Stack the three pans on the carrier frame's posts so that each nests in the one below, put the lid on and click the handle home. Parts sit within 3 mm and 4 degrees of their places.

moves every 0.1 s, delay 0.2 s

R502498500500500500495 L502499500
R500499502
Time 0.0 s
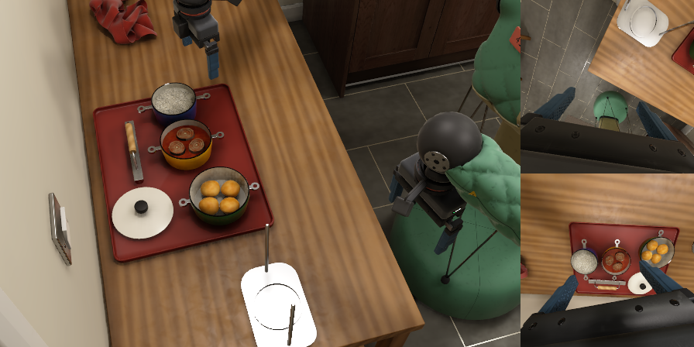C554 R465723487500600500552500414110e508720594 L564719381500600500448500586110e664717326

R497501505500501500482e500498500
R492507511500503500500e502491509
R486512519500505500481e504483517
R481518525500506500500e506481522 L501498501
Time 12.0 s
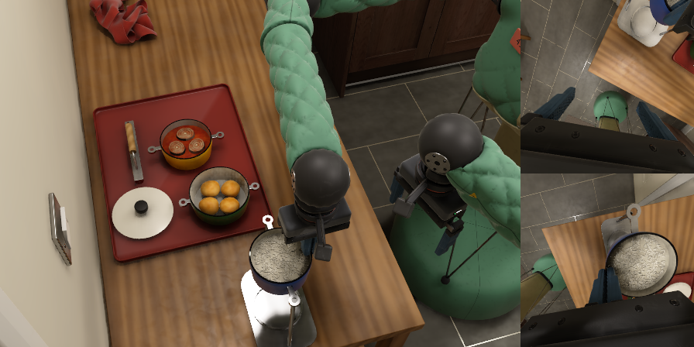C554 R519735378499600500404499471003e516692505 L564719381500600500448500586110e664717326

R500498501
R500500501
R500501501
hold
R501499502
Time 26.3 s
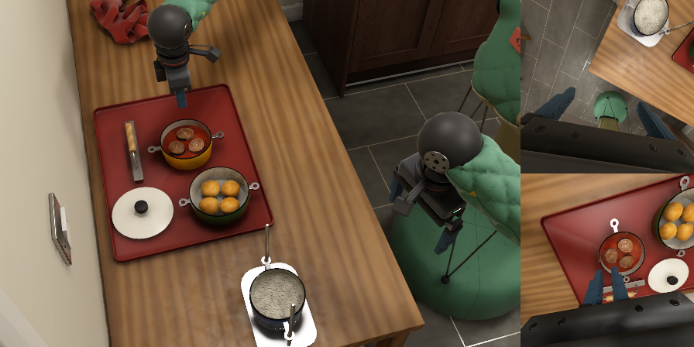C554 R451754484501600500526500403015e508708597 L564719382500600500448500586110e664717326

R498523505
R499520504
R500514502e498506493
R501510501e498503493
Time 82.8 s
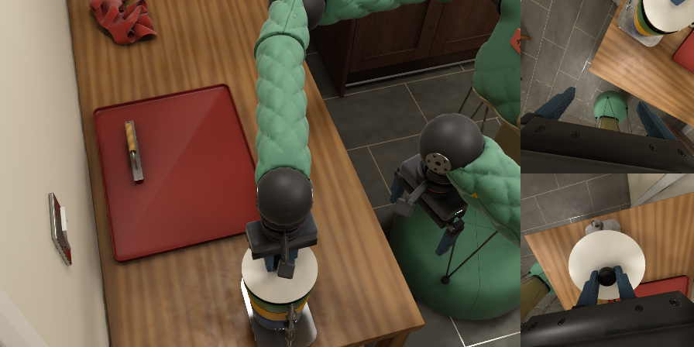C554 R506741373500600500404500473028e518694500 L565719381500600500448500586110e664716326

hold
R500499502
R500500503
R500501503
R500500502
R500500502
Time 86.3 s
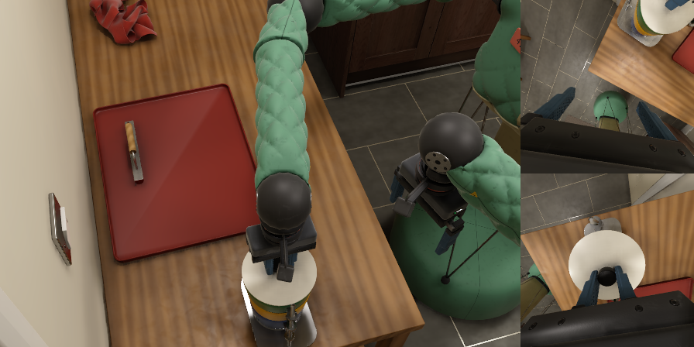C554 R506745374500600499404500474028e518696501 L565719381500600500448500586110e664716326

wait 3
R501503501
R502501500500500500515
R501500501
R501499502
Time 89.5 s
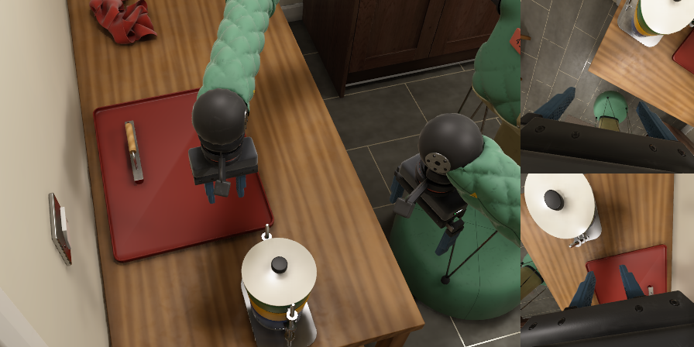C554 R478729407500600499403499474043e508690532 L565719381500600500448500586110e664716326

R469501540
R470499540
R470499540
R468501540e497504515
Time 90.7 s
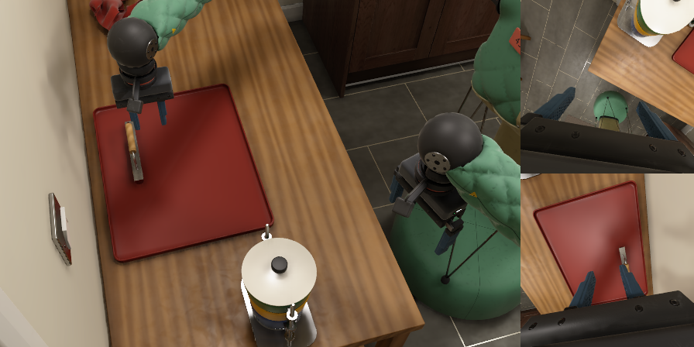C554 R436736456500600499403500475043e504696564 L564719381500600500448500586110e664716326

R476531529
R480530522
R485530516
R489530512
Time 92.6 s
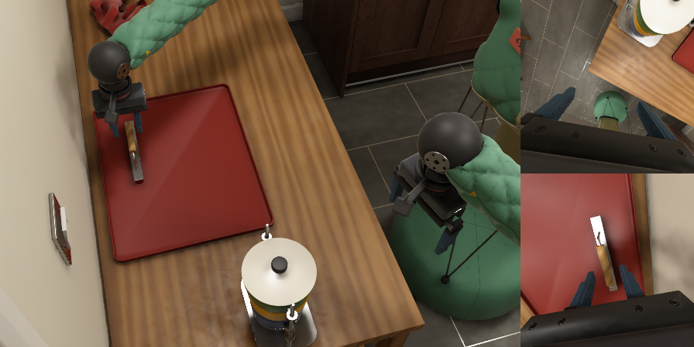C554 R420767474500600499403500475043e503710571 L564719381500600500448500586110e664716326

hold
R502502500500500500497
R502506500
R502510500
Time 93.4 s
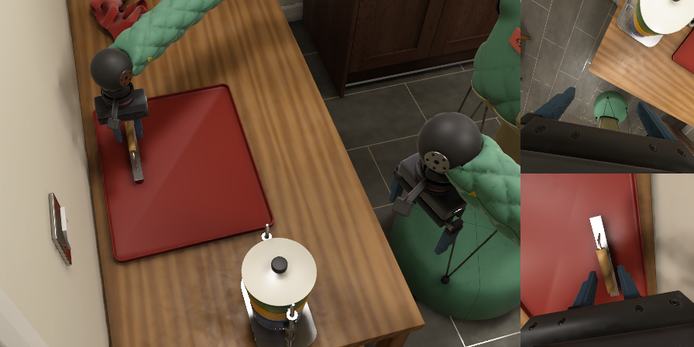C554 R420773473500600499403500475036e503712570 L564719381500600500448500586110e664716326

R502506500
R501502500
hold
hold
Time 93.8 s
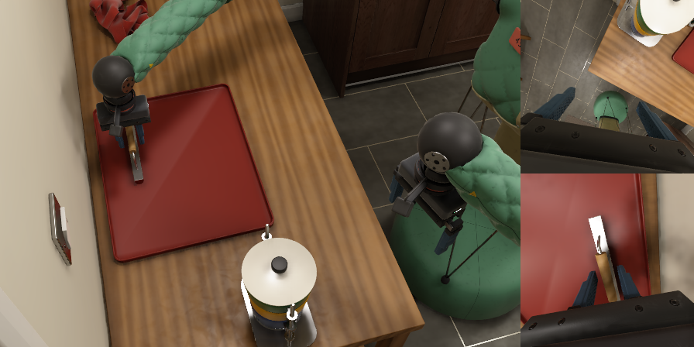C554 R420777473500600499403500475036e503713570 L564719381500600500448500586110e664716326

hold
R502498500501500500463
hold
R501498500500500500500
hold
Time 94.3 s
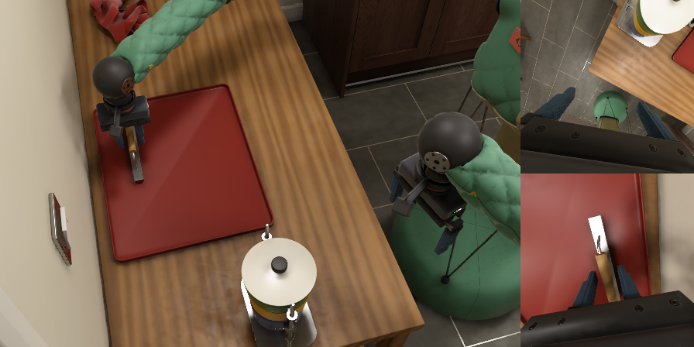C554 R421776473500600500403500475018e503713570 L564719381500600500448500586110e664716326

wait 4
R501496500
R502494500
R502489500
R502485500
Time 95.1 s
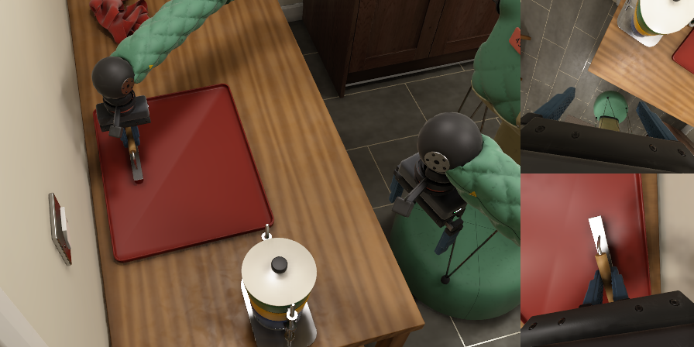C554 R420776473500600500403500475015e503713570 L564719381500600500448500586110e664716326

R501479500
R502474499
R503469498
R505465497
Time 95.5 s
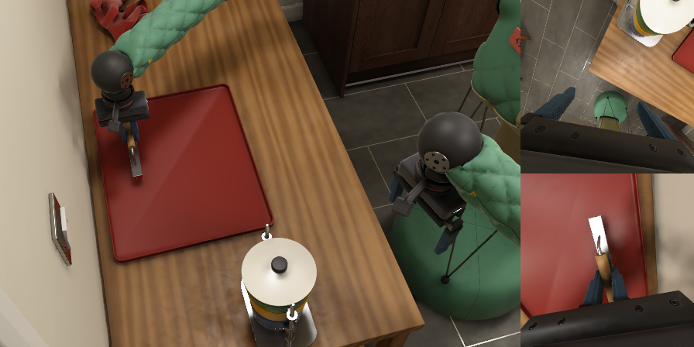C554 R420770473500600500403500475015e503710570 L564719381500600500448500586110e664716326

R506460496
R508457493
R512452490
R515451487
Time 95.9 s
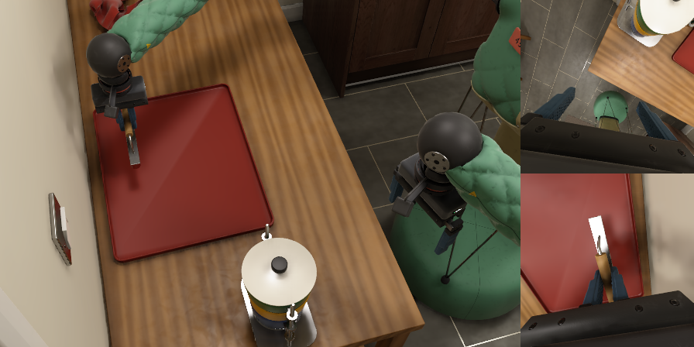C554 R422756471500600500403500475015e503703569 L564719381500600500448500586110e664716326

R519453482
R522458477
R527466472
R531469467
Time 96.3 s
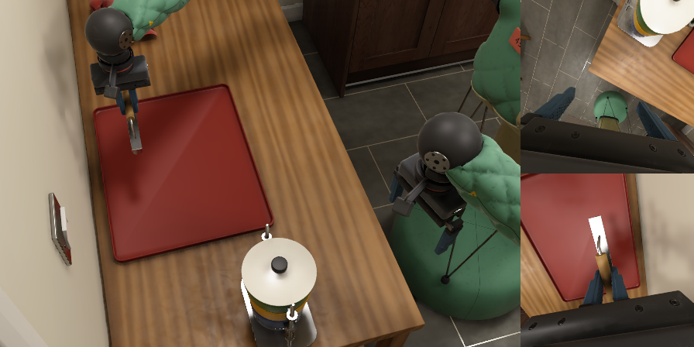C554 R428737464500600500403500475015e504696566 L564719381500600500448500586110e664716326

R531474466e502489469
R531476465500499499500e503488467
R532479464e503492466
R533483463
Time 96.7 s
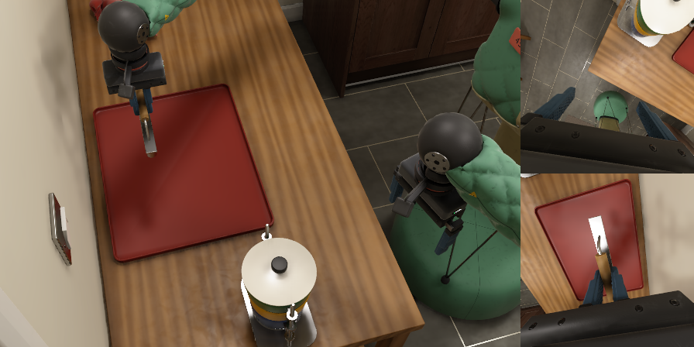C554 R440725451500600500403500475015e505689558 L564719381500600500448500586110e664716326

R533487463
R534488462
R533490462
R532492463
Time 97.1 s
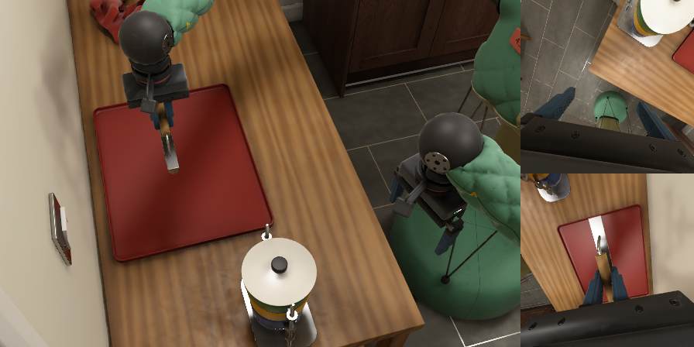C554 R454719435501600500403501474015e506686547 L564719381500600500448500586110e664716326

R532494462
R532495463
R532495462499499500500
R534495462
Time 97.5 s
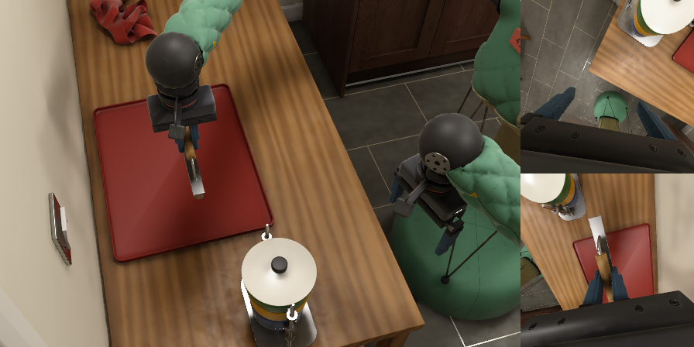C554 R467717418501600500403501474015e508685535 L564719381500600500448500586110e664716326

R535497463
R537498465
R536499465
R535500465e514501459
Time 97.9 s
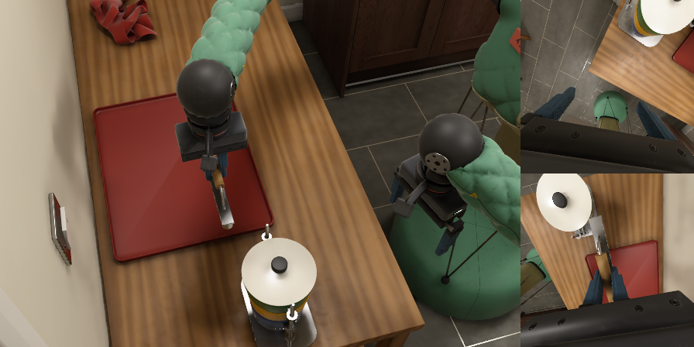C554 R479716404501600500404501474015e511684525 L564719381500600500448500586110e664716326

R532502466e515501460
R530503468
R526504473
R522505478
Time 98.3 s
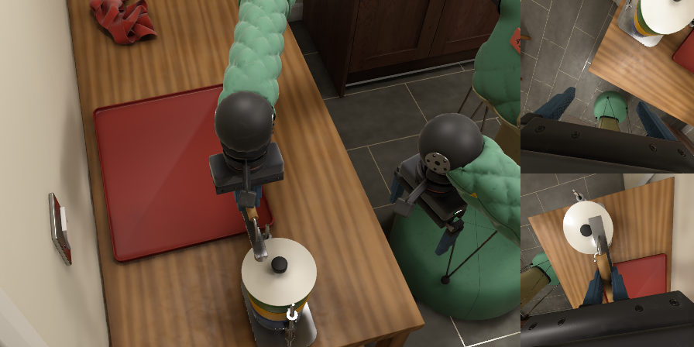C554 R493717388501600500404501474015e515682511 L564719381500600500448500586110e664716326

R519507482
R515509486
R511510491
R507510495
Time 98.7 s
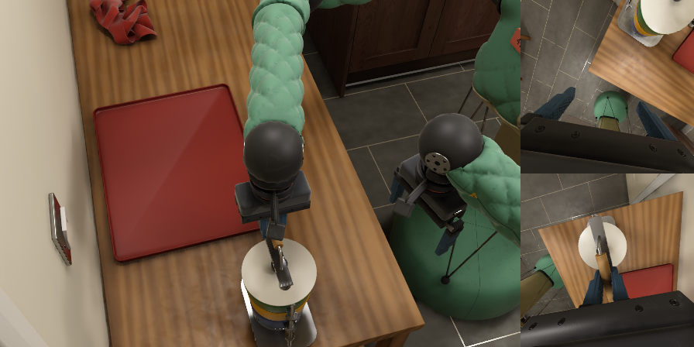C554 R503720377501600500404501474015e519684502 L564719381500600500448500586110e664716326

R504508499
R503505500
hold
hold
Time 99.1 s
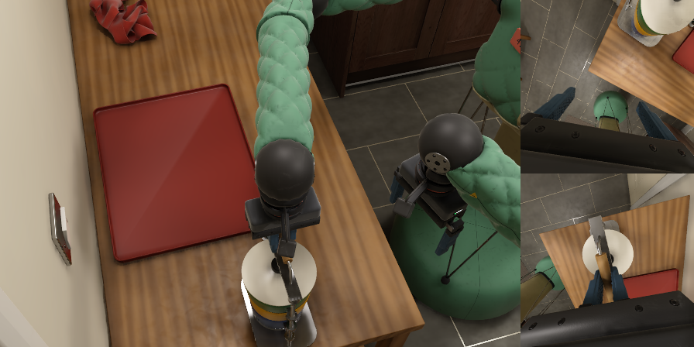C554 R506725374501600500404501474015e520686499 L564719381500600500448500586110e664716326

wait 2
R500498502
R500498503
hold
R500498503
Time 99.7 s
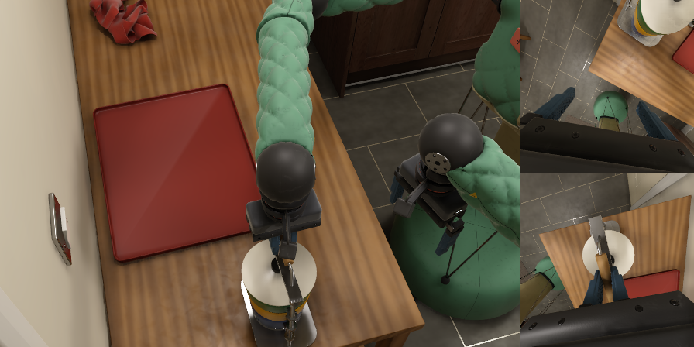C554 R506725374501600500404501473015e520686499 L564719381500600500448500586110e664716326

hold
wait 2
R501499501
R500500500
R500501500
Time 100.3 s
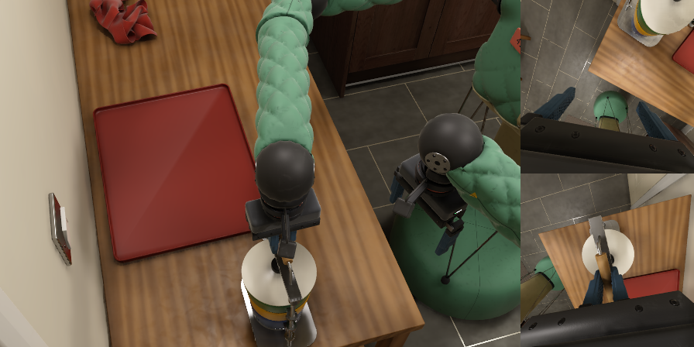C554 R506725374501600500404501474015e520686500 L564719381500600500448500586110e664716326

R501500501
R501500502500500501500
R501500502
R501501502
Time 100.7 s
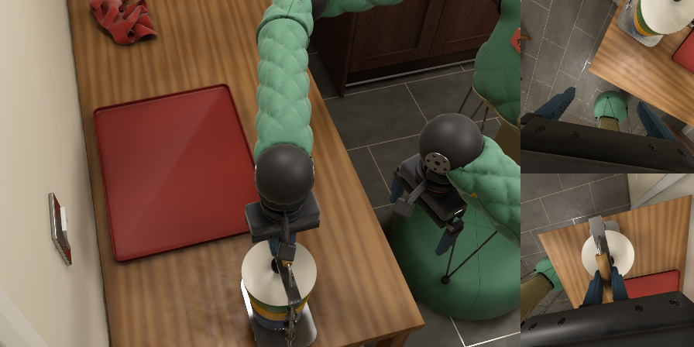C554 R506726373501600500404501474015e520687499 L564719381500600500448500586110e664716326

R501502501
R500501501
R500501501
hold
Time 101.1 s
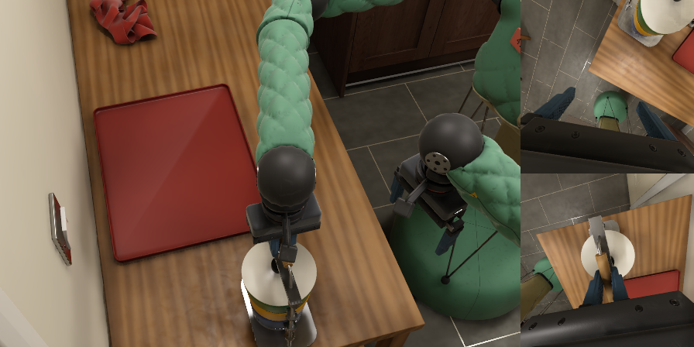C554 R506728373500600500404500474015e520687499 L564719381500600500448500586110e664716326

R501501502
R501501502
R501501501
R501500501
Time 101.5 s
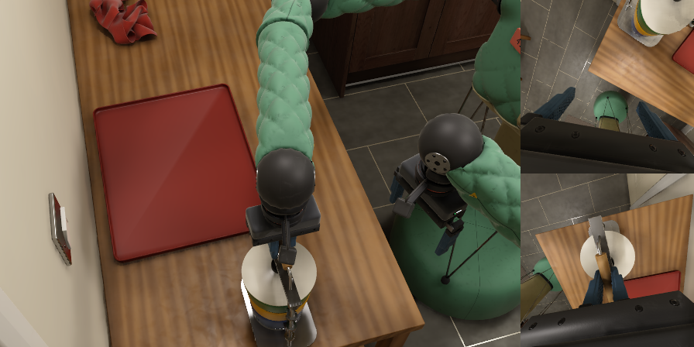C554 R506729373500600500404500473015e520688499 L564719381500600500448500586110e664716326

R501501502
R501501502
R500501502
R500501501
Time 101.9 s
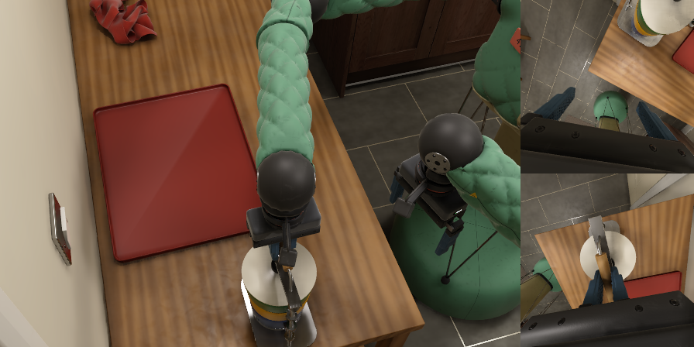C554 R506730373500600500404500473015e519689499 L564719381500600500448500586110e664716326

R500502501
R501502501
R501502502
R501501502
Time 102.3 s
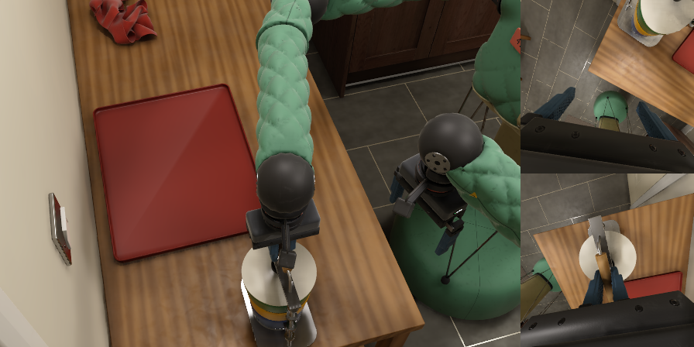C554 R506731373500600500404500474015e519689499 L564719381500600500448500586110e664716326

R501501502
R501501502
R501502501
R501498502
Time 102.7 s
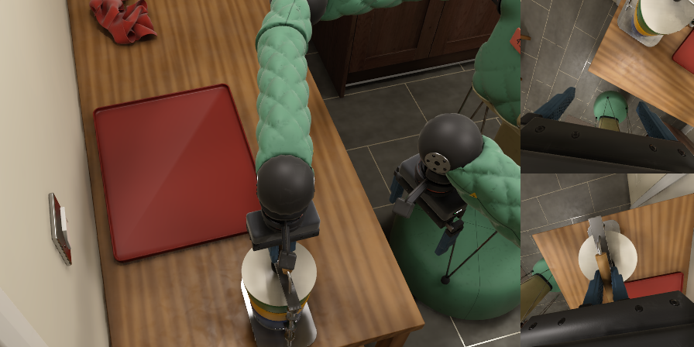C554 R506733373500600500404500474015e519690499 L564719381500600500448500586110e664716326

hold
hold
hold
hold
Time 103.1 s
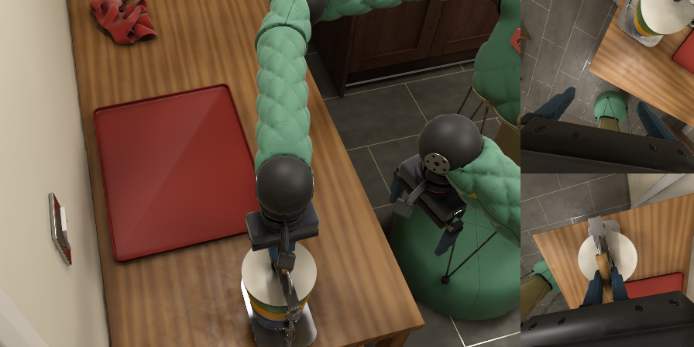C554 R506733373500600500404500474015e519690499 L564719381500600500448500586110e664716326

hold
R501498501
R501499501
R502501501
R502502501
R502503501
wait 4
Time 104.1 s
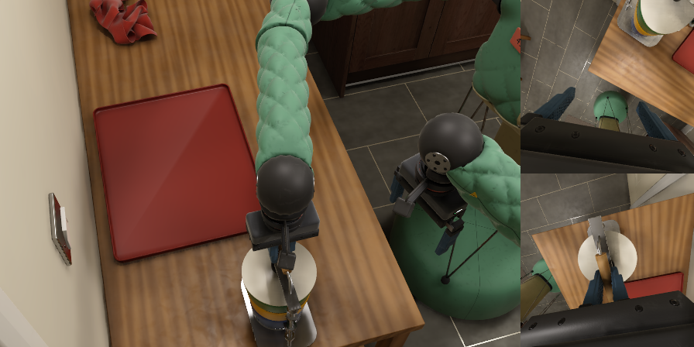C554 R506733373500600500404500474015e519690499 L564719381500600500448500586110e664716326

R502500501
R502498501
R502496501
R502494501
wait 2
R502495502
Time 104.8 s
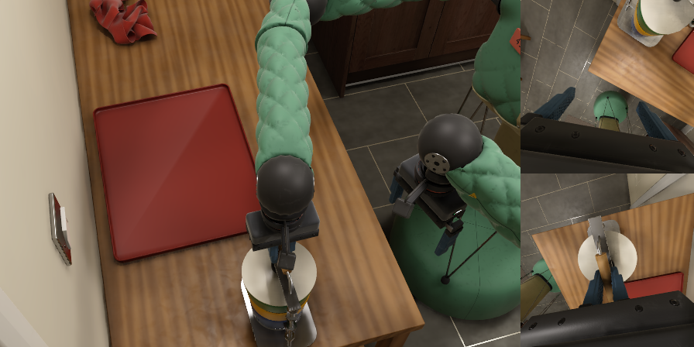C554 R506732373500600500404500474015e519690499 L564719381500600500448500586110e664716326

hold
hold
hold
hold
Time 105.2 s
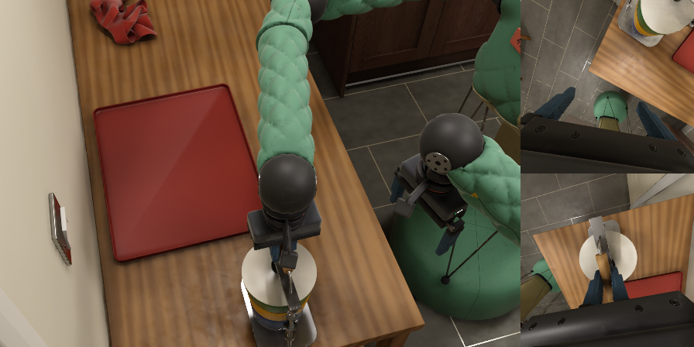C554 R506732373500600500404500474015e519689499 L565719381500600500448500586110e664716326

R501496502
R501494502
R500491501
R500489501
R500489502
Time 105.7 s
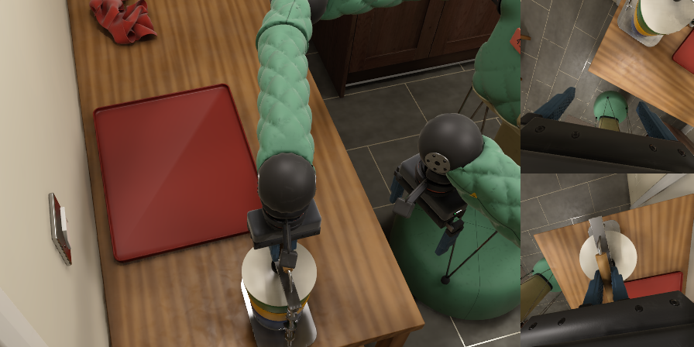C554 R506731373500600500404500474015e519689499 L564719381500600500448500586110e664716326

R500490502
R500493502
hold
hold
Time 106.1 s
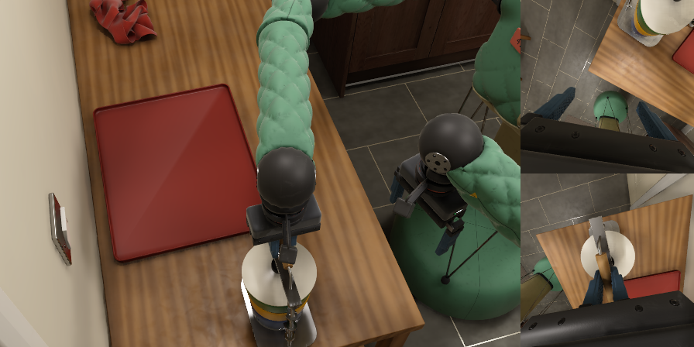C554 R506727373500600500404500473015e520687499 L564719381500600500448500586110e664716326

hold
R500500502
R500502502
R501503502
R501502502
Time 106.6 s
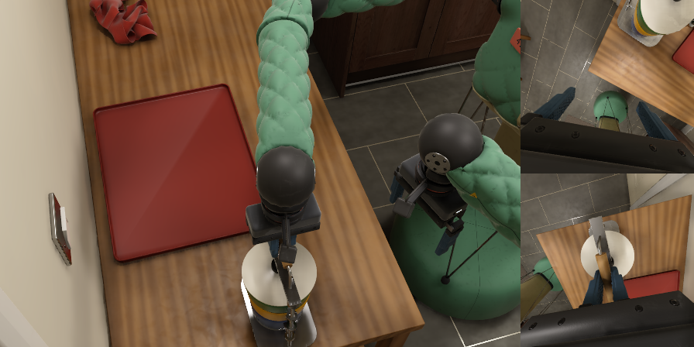C554 R506728373500600500404500473015e520687499 L564719381500600500448500586110e664716326

R501502502
R500503501
R501503501
R501503501
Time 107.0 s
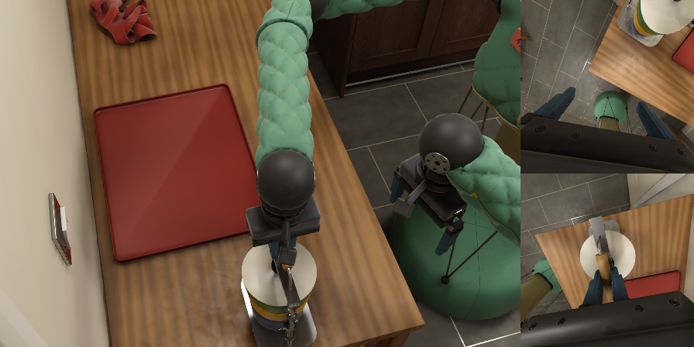C554 R506730373500600500404500473015e520688499 L564719381500600500448500586110e664716326

R501502502
hold
R500500502
R500500502
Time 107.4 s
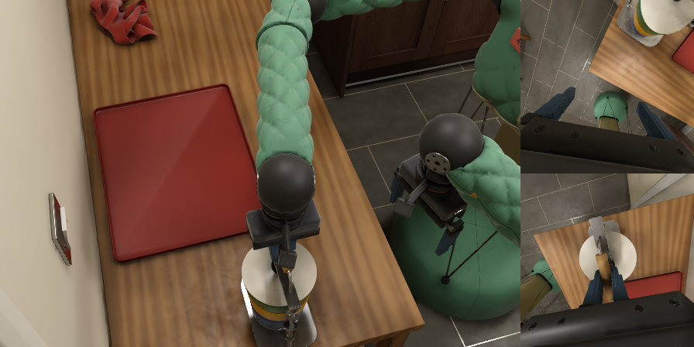C554 R506731373500600500404500473015e519689499 L564719381500600500448500586110e664716326

R500500502
R500500502
R500501502
R500501502
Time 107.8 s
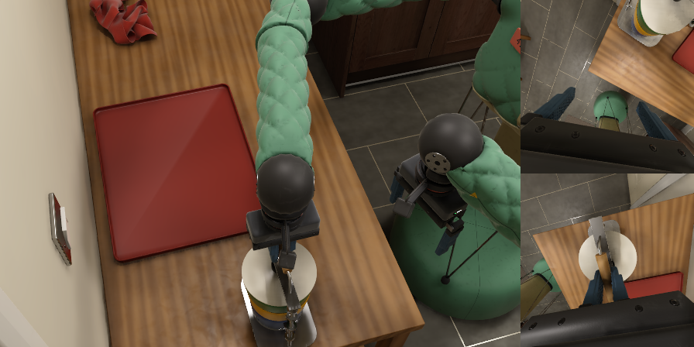C554 R506732373500600500404500474015e519690499 L564719381500600500448500586110e664716326

R500501502
R500502501
R500503501
R500504502
R500504502
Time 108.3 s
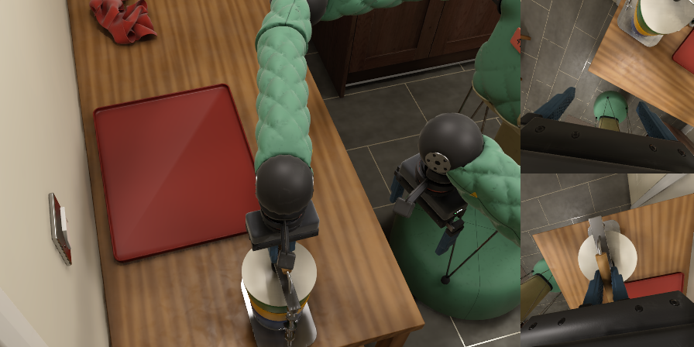C554 R506733373500600500404500474015e519690499 L565719381500600500448500586110e664716326

R500505501
R500506501
R500507502
R500508502
R500509502
R500510502
R500511501
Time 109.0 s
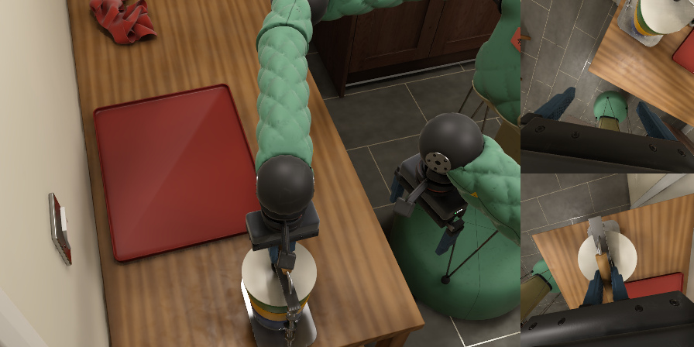C554 R506733373500600499404500474015e519690499 L565719381500600500448500586110e664716326

R500511501
R500511501
R500511501
R500511501
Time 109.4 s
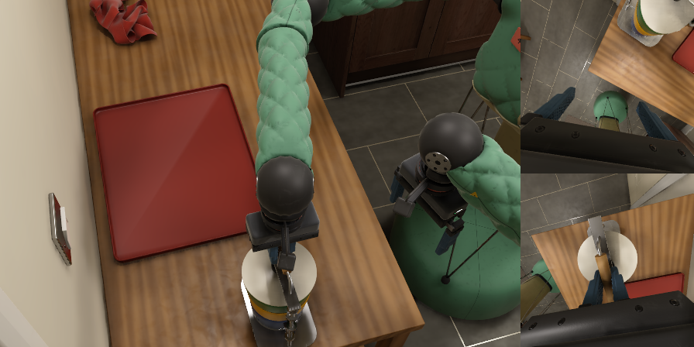C554 R506734373500600499404500474015e519691499 L565719381500600500448500586110e664716326

R501511501
R500498501
L500499501
hold
hold
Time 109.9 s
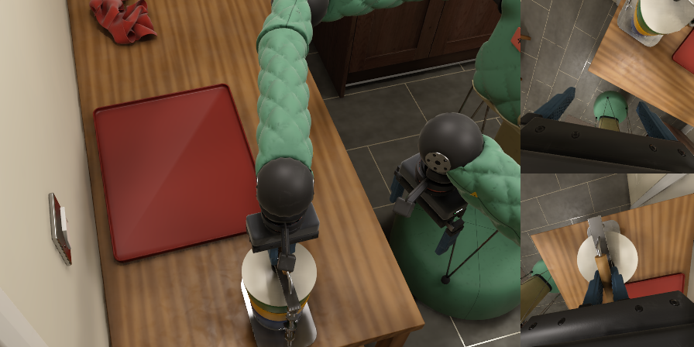C554 R506734373500600500404500474015e519691499 L564719381500600500448500586110e664716326

hold
hold
hold
R501498502
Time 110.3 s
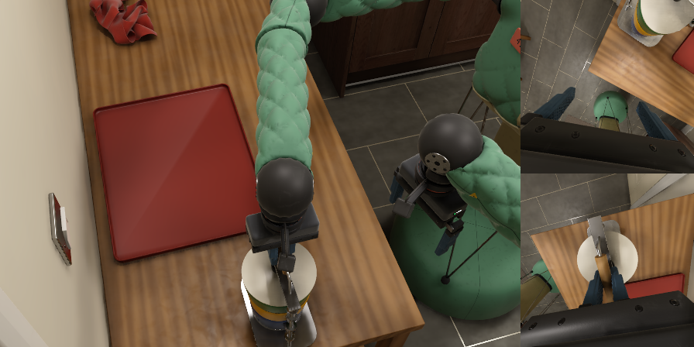C554 R506734373500600500404500474015e519691499 L564719381500600500448500586110e664716326

hold
hold
hold
hold
hold
hold
hold
hold
hold
hold
hold
R501497502
hold
hold
R501496502
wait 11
R501497502500500500535
hold
hold
hold
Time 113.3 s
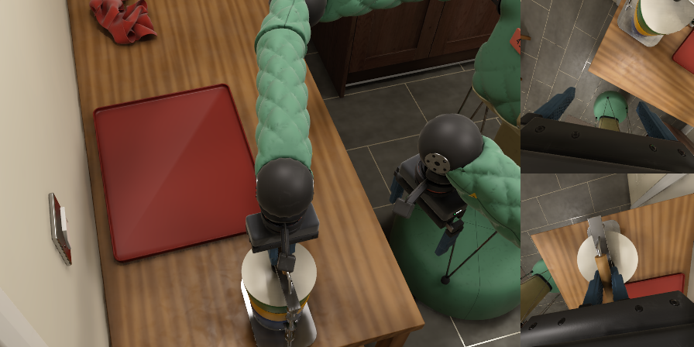C554 R506734373500600500404500474015e519691500 L564719381500600500448500586110e664716326

hold
hold
hold
hold
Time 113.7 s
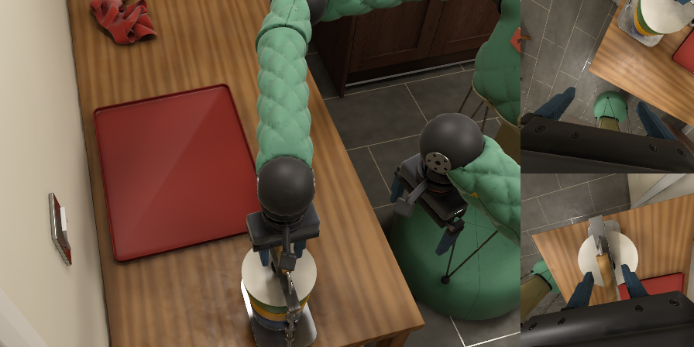C554 R506734373500600500404500473050e519691499 L565719381500600500448500586110e664716326

hold
R501495503
R500491503
R500484503
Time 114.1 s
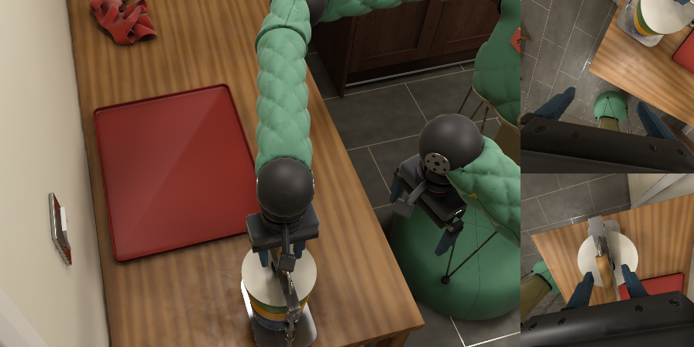C554 R506734373500600500404500474050e519690499 L564719381500600500448500586110e664716326

R500478505500500500507
R498470510
R496465517500500500513
R494465524
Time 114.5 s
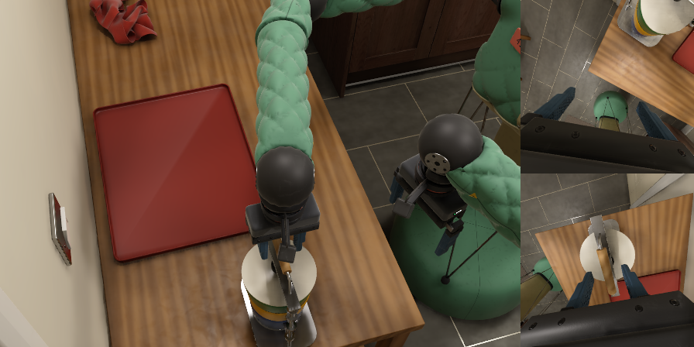C554 R506727374500600500404500474050e519688500 L564719381500600500448500586110e664716326

R492470529500500500507
R489476532
R489481532500500499506
R490485536
